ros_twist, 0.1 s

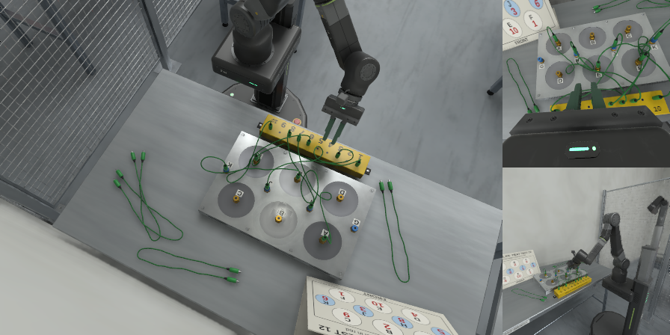R 350 408 190, 67 -1 -74, -6 -100 -4, 17. Base. Camera 909 418 1195, -34 -17 -93, -44 90 0

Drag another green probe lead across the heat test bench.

twist: {linear: {x: 0.210, y: -0.151, z: 0.024}, angular: {x: -0.34, y: 0.16, z: -0.44}}
gripper: {position: 0.017}
cmd_vel: {linear: {x: 0.000, y: 0.000}, angular: {z: 0.00}}
